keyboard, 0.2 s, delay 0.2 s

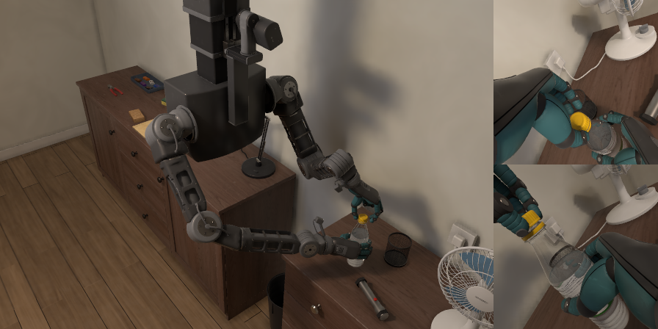R 397 1145 1178, 62 34 71, 75 0 -66, 46, tips 15 17 124, 21 76 125, 4 78 125, -12 82 121. L 392 1029 1166, 1 100 -1, -98 1 18, 36, tips 15 -21 125, 24 -72 125, 6 -72 125, -10 -40 65. Base. Camera 2107, 0 57 82, 100 0 0

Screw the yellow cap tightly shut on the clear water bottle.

R> x15 L> x10 thumb 0 -4 0 index 0 5 0 middle 0 4 0
